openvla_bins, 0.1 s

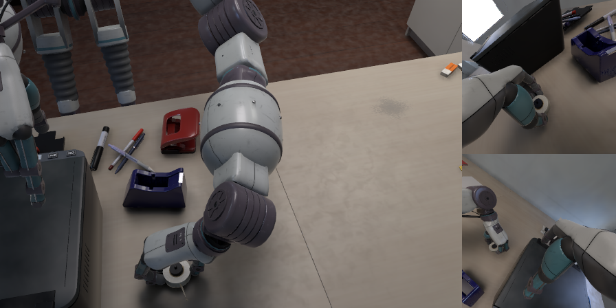R -283 7 590, -1 64 77, 24 75 -62, 83, tips 21 -14 152, 22 125 154, 8 54 93. L -105 224 775, 0 64 77, 99 -8 7, 45, tips 22 -24 153, 34 -90 155, 9 -89 154. Camera 764, 1 -64 -77

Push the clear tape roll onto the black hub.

128 128 128 128 128 128 179 128 128 128 128 128 128 128 128 128 128 128 128 128 128 128 64 128 128 128 128 128 128 128 128 128
